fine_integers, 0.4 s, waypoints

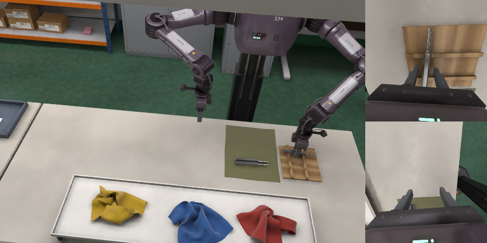R 378 -269 1003, 0 0 -100, -100 0 0, 70. L 413 219 835, 0 0 -100, 99 -11 0, 40. Base. Camera 1524 -283 2130, -69 -4 -72, -9 100 3
37837,-26900,100322,-22187,22206,-26,6991,41336,21882,83453,23347,20962,20,3982,0,0,0

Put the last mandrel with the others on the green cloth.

37829,-26906,100323,-22185,22205,-18,6991,41436,21764,82819,23346,20951,19,3182,5,1,0
